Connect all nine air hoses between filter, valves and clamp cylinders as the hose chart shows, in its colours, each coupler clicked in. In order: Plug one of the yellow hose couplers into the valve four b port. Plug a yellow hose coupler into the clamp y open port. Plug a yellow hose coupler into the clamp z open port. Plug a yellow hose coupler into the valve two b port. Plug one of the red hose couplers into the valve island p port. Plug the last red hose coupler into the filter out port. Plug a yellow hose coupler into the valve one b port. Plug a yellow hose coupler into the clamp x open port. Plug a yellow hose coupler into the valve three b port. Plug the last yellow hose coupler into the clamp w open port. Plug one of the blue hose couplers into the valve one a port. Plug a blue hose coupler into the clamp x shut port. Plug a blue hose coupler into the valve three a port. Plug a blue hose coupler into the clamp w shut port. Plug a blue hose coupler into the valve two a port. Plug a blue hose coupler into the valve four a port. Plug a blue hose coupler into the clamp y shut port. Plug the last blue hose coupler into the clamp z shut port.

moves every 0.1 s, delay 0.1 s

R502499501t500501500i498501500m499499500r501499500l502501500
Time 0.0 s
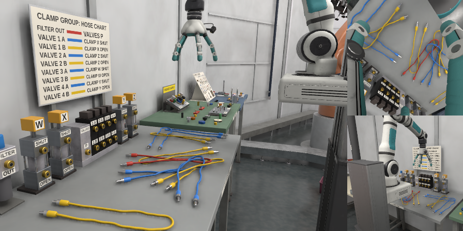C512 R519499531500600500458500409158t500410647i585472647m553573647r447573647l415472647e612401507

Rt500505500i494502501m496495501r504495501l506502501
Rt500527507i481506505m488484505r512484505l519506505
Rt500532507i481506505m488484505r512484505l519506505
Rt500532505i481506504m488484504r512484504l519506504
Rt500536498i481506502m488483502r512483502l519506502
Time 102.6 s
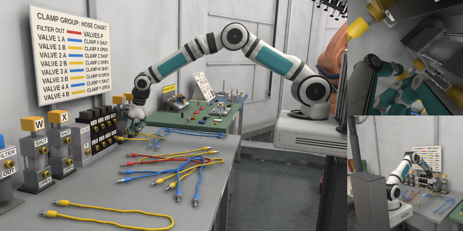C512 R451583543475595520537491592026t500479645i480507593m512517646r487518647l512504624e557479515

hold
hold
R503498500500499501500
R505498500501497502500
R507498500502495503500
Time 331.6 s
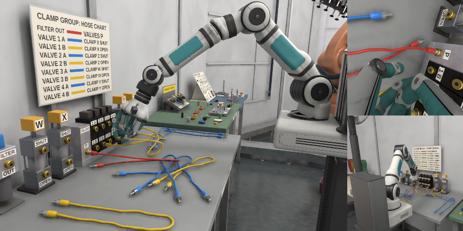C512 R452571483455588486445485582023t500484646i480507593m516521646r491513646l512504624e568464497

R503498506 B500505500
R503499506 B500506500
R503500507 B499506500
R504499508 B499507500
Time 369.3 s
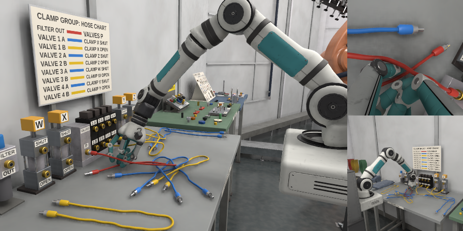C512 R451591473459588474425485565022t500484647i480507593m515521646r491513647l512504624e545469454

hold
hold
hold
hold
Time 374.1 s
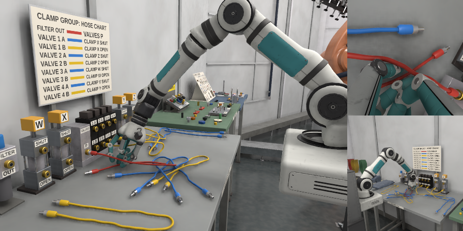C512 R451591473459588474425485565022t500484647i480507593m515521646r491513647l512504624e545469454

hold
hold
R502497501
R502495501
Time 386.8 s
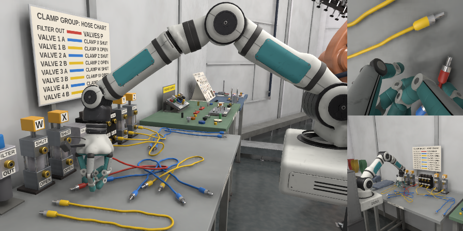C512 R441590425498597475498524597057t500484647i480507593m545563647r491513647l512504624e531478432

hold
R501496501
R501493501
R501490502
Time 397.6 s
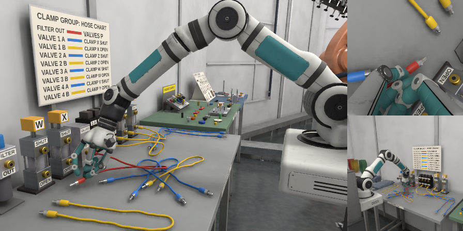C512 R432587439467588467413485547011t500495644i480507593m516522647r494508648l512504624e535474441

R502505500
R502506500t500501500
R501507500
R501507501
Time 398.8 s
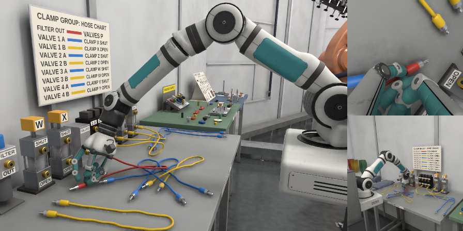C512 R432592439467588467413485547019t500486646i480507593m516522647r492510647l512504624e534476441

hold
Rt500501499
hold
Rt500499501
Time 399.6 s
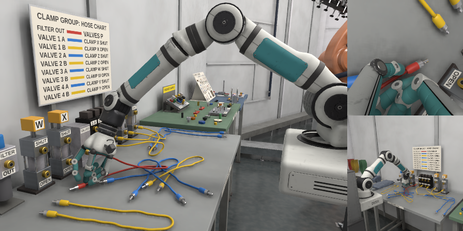C512 R432592439467588467413485547022t500485646i480507593m516522647r491512647l512504624e534476441

Rt500499501
hold
hold
hold
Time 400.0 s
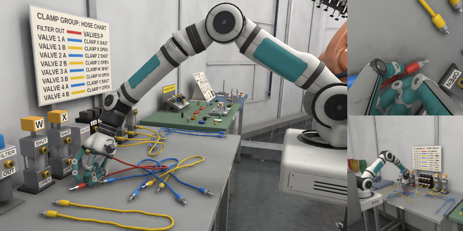C512 R432592439467588467413485547022t500484647i480507593m516522647r491512647l512504624e534476441

hold
hold
hold
hold
hold
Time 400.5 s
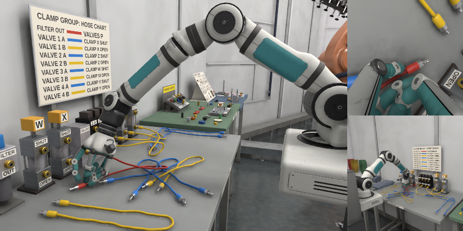C512 R432592439467588467413485547022t500484647i480507593m516522647r491512647l512504624e534476441

hold
hold
hold
hold
hold
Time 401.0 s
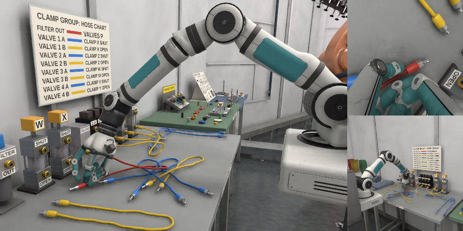C512 R432592439467588467413485547022t500484647i480507593m516522647r491512647l512504624e534476441

hold
hold
hold
R501501500500502500500
R501503499500504500500
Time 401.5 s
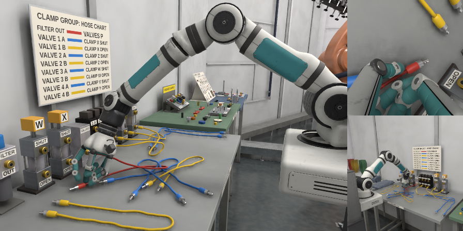C512 R432592439467588467413485548022t500484647i480507593m516522647r491512647l512504624e534477441

R501502499500503500500
R500501500r499501500
R500501500
Rt500500499
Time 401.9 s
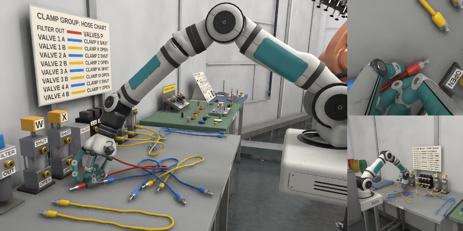C512 R432593439466588468415485551022t500485646i480507593m516522647r491512646l512504624e533477441

Rr498502500
Rt500500499r498503501
Rt500508500r505493499
Rt500509502
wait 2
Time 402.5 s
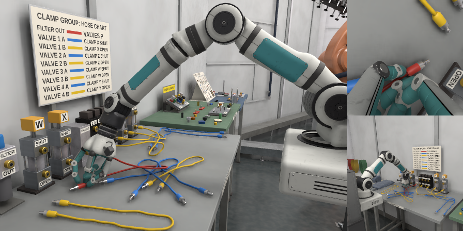C512 R432593439466588468415485551014t500492647i480507593m516522647r494510647l512504624e533477441

hold
Rt500502499
hold
hold
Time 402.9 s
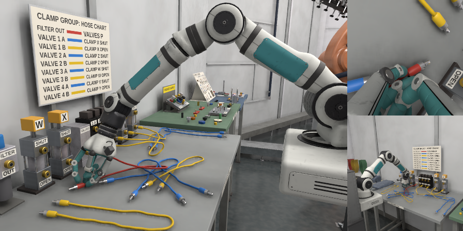C512 R432593439466588468415485551014t500492648i480507593m516522647r494510647l512504624e533477441

hold
hold
R501499500
R501498500
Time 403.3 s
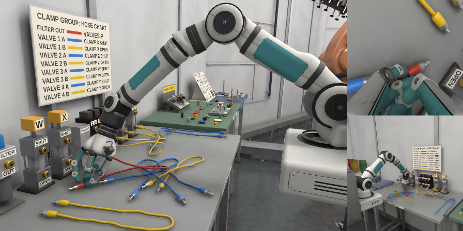C512 R432593439466588468415485551014t500492648i480507593m516522647r494510647l512504624e534477441

R501495500
R501492501
R501491501
R501492501
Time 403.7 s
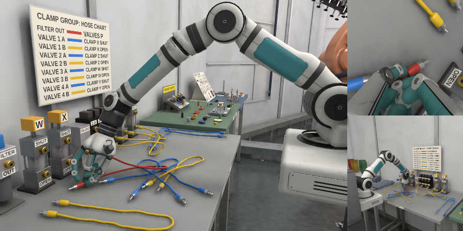C512 R432591439466588468415485551015t500492648i480507593m516522647r494510647l512504624e534475440

R501492500
R501493500
hold
hold
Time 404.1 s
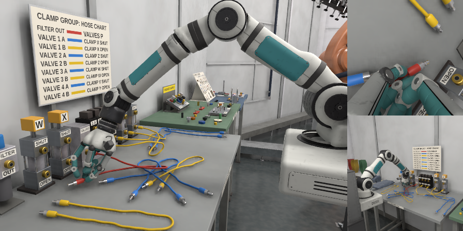C512 R432589439466588468415485551015t500492648i480507593m516522647r494510647l512504624e535474440

hold
hold
hold
hold
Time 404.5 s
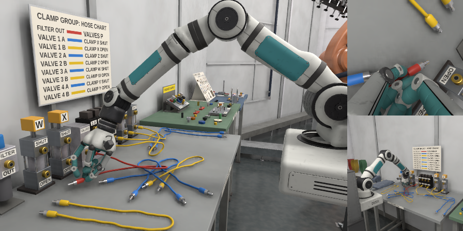C512 R432589439466588468415485551015t500492648i480507593m516522647r494510647l512504624e535474440

hold
hold
hold
hold
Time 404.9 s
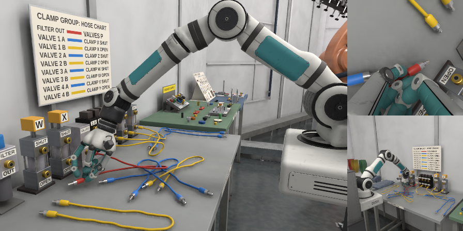C512 R432589439466588468415485551015t500492648i480507593m516522647r494510647l512504624e535474440

hold
hold
hold
hold
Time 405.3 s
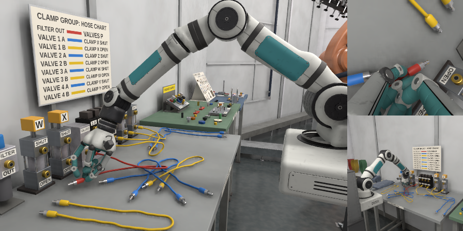C512 R432589439466588468415485551015t500492648i480507593m516522647r494510647l512504624e535474440

hold
R500498499
R499497496500501501500
R498496492499501501500
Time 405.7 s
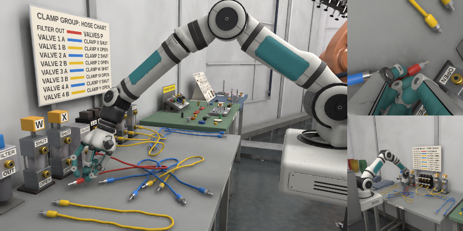C512 R432589439466588468415485551015t500492648i480507593m516522647r494510647l512504624e535474440

R496495489499501501500
R495495486499501501500
R494494484499501502500
R493493484498501502500
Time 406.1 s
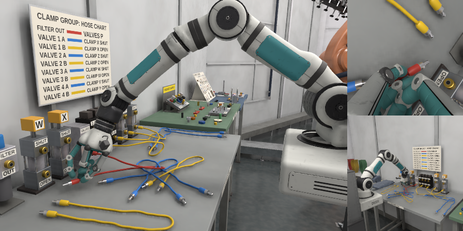C512 R429587433464587468416485552015t500492648i480507593m516522647r494510647l512504624e535474437

R494493483498501501500
R494493483498501501500
R494493483498500502500
R495492484498500502500
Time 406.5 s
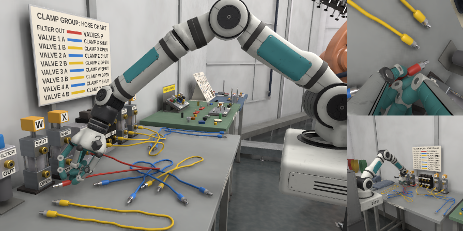C512 R426585426462586466417484554015t500492648i480507593m516522647r494510647l512504624e534474435

R495492484498499502500
R494492484499499502500
R494492483499499502500
R494492483498499502500
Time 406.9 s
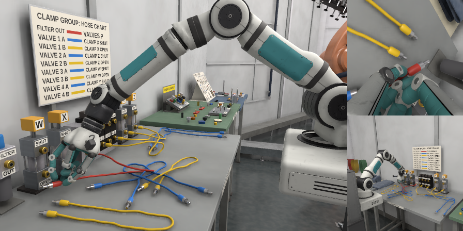C512 R422581418460584464417483553015t500492648i480507593m516522647r494510647l512504624e534474431

R495492484498499502500
R495492483498499502500
R494491483498499503500
R494491484
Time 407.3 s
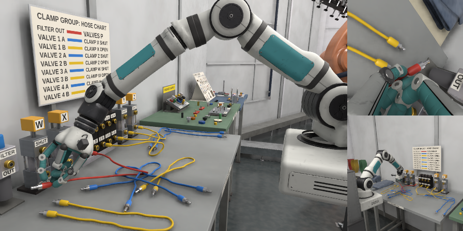C512 R419578410458582461417482553015t500492648i480507593m516522647r494510647l512504624e534474429

R495491484498500502500
R495491483498500502500
R494491484498500502500
R493491484498500502500
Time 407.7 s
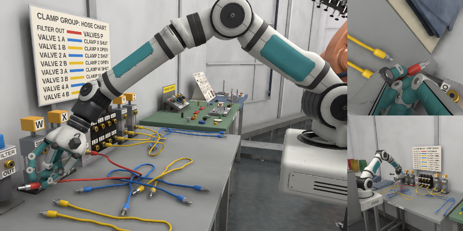C512 R416575403456580459417481553015t500492648i480507593m516522647r494510647l512504624e533475426

R494491484498500502500
R495492485498500502500
R495493488
R497495492499500501500
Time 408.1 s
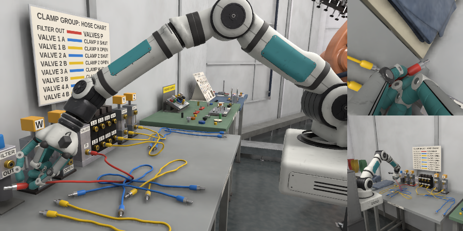C512 R413572396454577457418481553015t500492648i480507593m516522647r494510647l512504624e532475423

R499497495
R501497498
R501498500500500501500
hold
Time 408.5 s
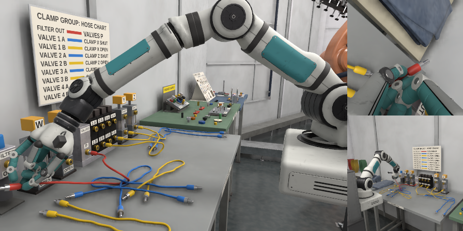C512 R412571394453577456418480554015t500492648i480507593m516522647r494510647l512504624e532476423

hold
hold
hold
hold
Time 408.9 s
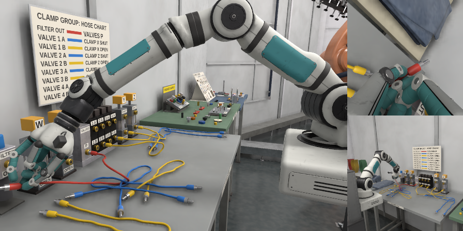C512 R412571394453577456418480553015t500492648i480507593m516522647r494510647l512504624e532476423

hold
hold
hold
hold
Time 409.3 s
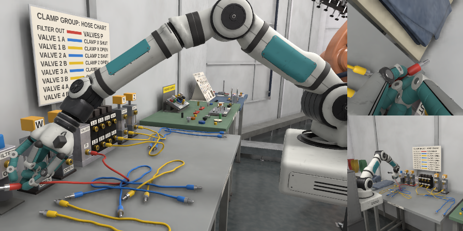C512 R412571394453577456418480553015t500492648i480507593m516522647r494510647l512504624e532476423

hold
hold
hold
hold
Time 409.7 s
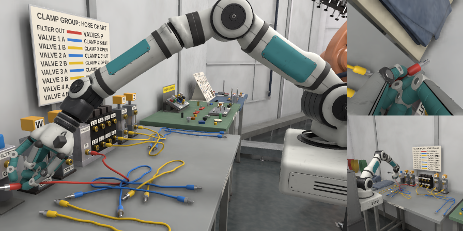C512 R412571394453577456418480553015t500492648i480507593m516522647r494510647l512504624e532476423

hold
hold
hold
hold
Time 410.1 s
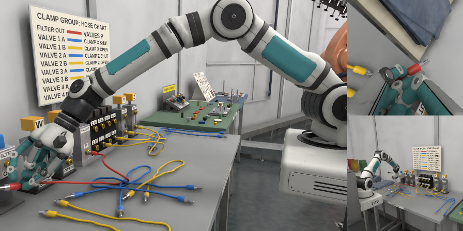C512 R412571394453577456418480554015t500492648i480507593m516522647r494510647l512504624e532476423

hold
hold
hold
hold
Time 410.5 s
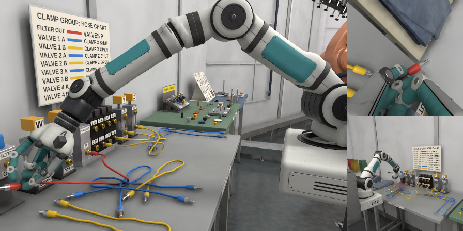C512 R412571394453577456418480553015t500492648i480507593m516522647r494510647l512504624e532476423

hold
hold
hold
hold
hold
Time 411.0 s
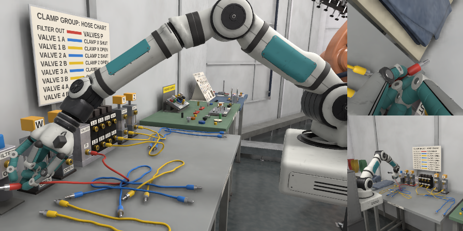C512 R412571394453577456418480553015t500492648i480507593m516522647r494510647l512504624e532476423

hold
hold
R502498500500501500500
R502497500500503499500
R503496500500505499500
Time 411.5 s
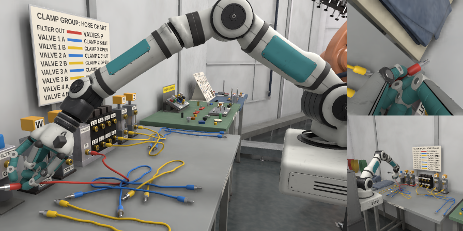C512 R412571394452577457419480555015t500492648i480507593m516522647r494510647l512504624e533475423

R503496500501507499500
R503495500501509498500
R503495501501511497500
R503495501502512497500
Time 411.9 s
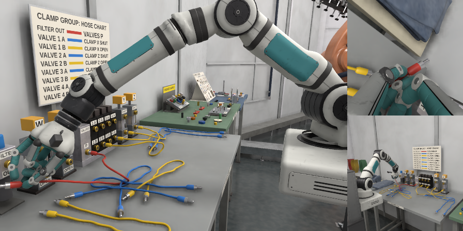C512 R413569394450579464425482564015t500492648i480507593m516522647r494510647l512504624e535472421

R503494501502512498500
R503494501501512498500
R503495500501512498500
R503495500502511497500
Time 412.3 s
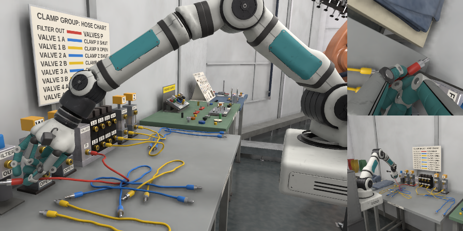C512 R413568394447581475437483576015t500492648i480507593m516522647r494510647l512504624e537470418

R503495501502511497500
R503495501501512498500
R503495501501512498500
R503496502501512498500
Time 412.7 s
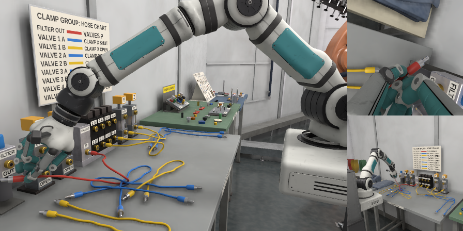C512 R414566395447584486451484585015t500492648i480507593m516522647r494510647l512504624e538469415

R503497502501512498500
R503497503500512498500
R503497503500512499500
R503497503500512499500
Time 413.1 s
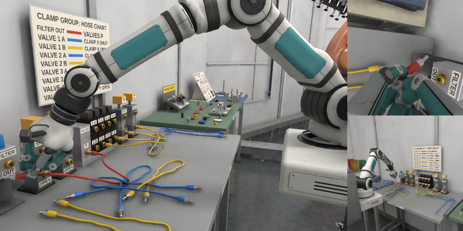C512 R415566396448585496466484593015t500492648i480507593m516522647r494510647l512504624e539469413

R503498503500512499500
R503498503500512499500
R503498503500512499500
R503498503500512499500
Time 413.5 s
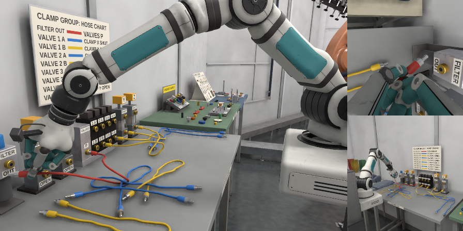C512 R415565397450586505484485597015t500492648i480507593m516522647r494510647l512504624e539469412

R503498503500512499500
R502498503500512499500
R502498504500512499500
R503498504500512499500
